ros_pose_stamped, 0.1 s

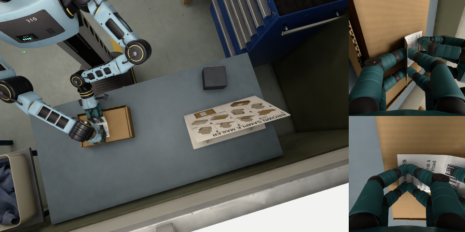R 553 61 100, 3 -1 -100, -100 7 -4, 0, tips 18 -3 130, 19 6 130, -19 5 130, -19 -4 130. L 475 66 109, 80 -7 -60, 59 -5 80, 0, tips 18 4 130, 19 -5 130, -19 -6 127, -19 4 130. Base. Camera 685 408 1110, -12 4 -99, 28 96 0
right_pose: {position: {x: 0.5529, y: 0.0612, z: 0.1002}, orientation: {x: -0.680, y: 0.733, z: -0.015, w: 0.010}}
right_gripper: {position: 0.0000}
right_thumb: {thumb_x: 0.0182, thumb_y: -0.0032, thumb_z: 0.1299}
right_index: {index_x: 0.0186, index_y: 0.0060, index_z: 0.1305}
right_middle: {middle_x: -0.0186, middle_y: 0.0050, middle_z: 0.1299}
right_ring: {ring_x: -0.0186, ring_y: -0.0044, ring_z: 0.1301}
left_pose: {position: {x: 0.4753, y: 0.0658, z: 0.1087}, orientation: {x: 0.658, y: 0.604, z: 0.304, w: 0.331}}
left_gripper: {position: 0.0000}
left_thumb: {thumb_x: 0.0184, thumb_y: 0.0042, thumb_z: 0.1304}
left_index: {index_x: 0.0186, index_y: -0.0050, index_z: 0.1296}
left_middle: {middle_x: -0.0186, middle_y: -0.0061, middle_z: 0.1274}
left_ring: {ring_x: -0.0186, ring_y: 0.0043, ring_z: 0.1299}
base: {forward: 0.0000, left: 0.0000, turn_left: 0.000}

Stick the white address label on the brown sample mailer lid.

right_pose: {position: {x: 0.5536, y: 0.0618, z: 0.0971}, orientation: {x: -0.680, y: 0.733, z: -0.014, w: 0.012}}
right_thumb: {thumb_x: 0.0183, thumb_y: 0.0209, thumb_z: 0.1137}
right_index: {index_x: 0.0186, index_y: -0.0301, index_z: 0.1031}
right_middle: {middle_x: -0.0186, middle_y: -0.0291, middle_z: 0.1034}
right_ring: {ring_x: -0.0186, ring_y: 0.0297, ring_z: 0.1027}
left_pose: {position: {x: 0.4760, y: 0.0656, z: 0.1128}, orientation: {x: 0.658, y: 0.604, z: 0.303, w: 0.331}}
left_thumb: {thumb_x: 0.0184, thumb_y: 0.0062, thumb_z: 0.1304}
left_index: {index_x: 0.0186, index_y: -0.0070, index_z: 0.1296}
left_middle: {middle_x: -0.0186, middle_y: -0.0081, middle_z: 0.1274}
left_ring: {ring_x: -0.0186, ring_y: 0.0063, ring_z: 0.1299}
